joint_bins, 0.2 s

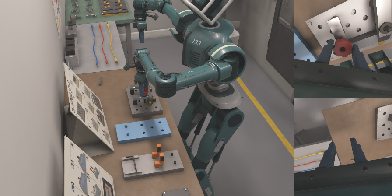R joints 113 91 -86 135 -70 110 -125, 267 -348 227, 0 0 -100, 15 99 0, 35. L joints 90 13 -92 106 90 -87 -130, 361 -23 102, 0 0 -100, -68 -73 0, 42. Torso joints 428. Base. Camera 776 1389 1108, -24 -78 -58, -95 31 -3

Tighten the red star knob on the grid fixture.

128 128 128 128 128 128 128 82 128 128 128 128 128 128 128 129 128 128 128 128
